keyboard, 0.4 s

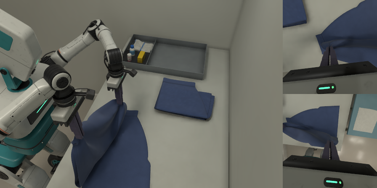R -216 718 548, 8 100 -2, -25 0 -97, 4. L -99 859 856, 4 100 -1, -27 0 -96, 4. Base. Camera 1009, 0 69 73, 100 -1 0

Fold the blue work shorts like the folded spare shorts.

R> a2 s1 z2 L> a1 s1 x4 B 0 0 0.1
